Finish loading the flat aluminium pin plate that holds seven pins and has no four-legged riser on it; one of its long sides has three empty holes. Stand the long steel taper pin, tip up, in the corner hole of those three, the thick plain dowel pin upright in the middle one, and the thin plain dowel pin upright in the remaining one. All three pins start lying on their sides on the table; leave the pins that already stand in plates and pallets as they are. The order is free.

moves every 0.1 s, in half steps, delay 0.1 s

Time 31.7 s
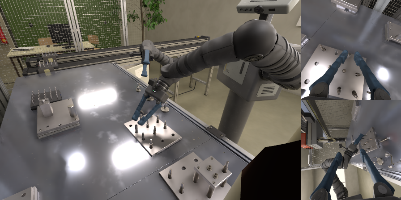C530 R493568443499522402483596522063e549595552 L486603381445570454428489569023e567517353

L502484534542472494500
L502488536542472492500
L500490538542472492500
L500492538542472492500
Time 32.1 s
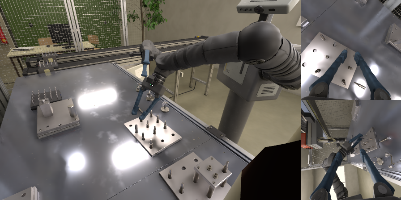C530 R493568443499522403483596522063e549595552 L486601385454580463419479555026e567518351

L500494538542472494500
L502496540542472494500
L502498542542472494500
L500498542542472494500
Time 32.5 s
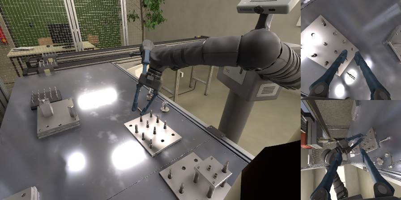C530 R493568443499522403483596522063e549595552 L486600393463590478410471533026e567523348

L500500542542472494500
L500500544542474494500
L500502544542474494500
L500502544542472494500
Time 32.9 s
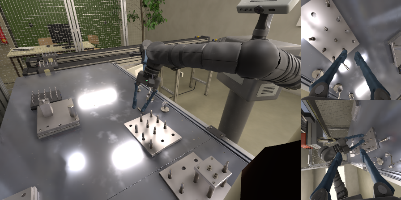C530 R493568443499522403483596522063e549595552 L486600399468594492406469514026e567527346

L500504544542472492500
L500506544542472492500
L498506546542472494500
L498508544542472494500
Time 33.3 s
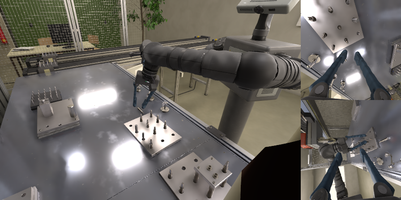C530 R493568443499522402483596522063e549595552 L486600407472595512404473489026e566535343

L498508544542472494500
L498510544542472494500
L498510544544472494500
L498514544544472494500
